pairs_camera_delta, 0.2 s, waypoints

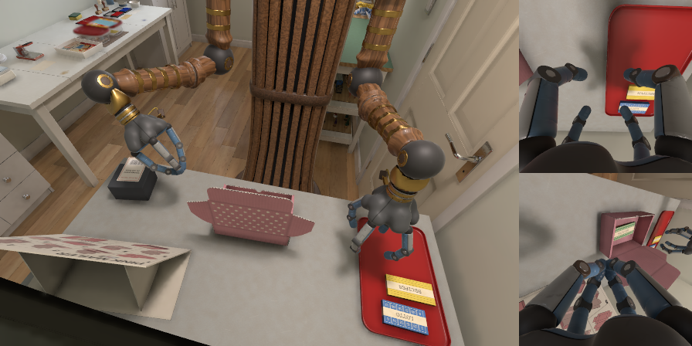R -245 -17 751, 55 71 43, 45 18 -88, 0, tips 0 -9 180, 8 1 179, -2 9 180, -10 -1 179. L 313 182 698, -6 74 67, 82 -34 45, 96, tips 0 58 179, 57 0 179, 0 -58 179, -58 0 179. Base. Camera 751, 3 -66 -75

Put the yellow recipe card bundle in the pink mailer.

R: position x=+0 y=+0 z=+0 thumb thumb_x=+0 thumb_y=+33 thumb_z=-24 index index_x=-43 index_y=-1 index_z=-36 middle middle_x=+2 middle_y=-44 middle_z=-36 ring ring_x=+41 ring_y=+1 ring_z=-34 | L: position x=+44 y=+40 z=-25 rotation rx=+0.9 ry=+1.2 rz=+0.3 grip=+1 thumb thumb_x=+0 thumb_y=+1 thumb_z=+0 index index_x=+0 index_y=+0 index_z=+0 middle middle_x=+0 middle_y=+0 middle_z=+0 ring ring_x=+0 ring_y=+0 ring_z=+0 | base forward=+0 left=+0 turn_left=+0.0
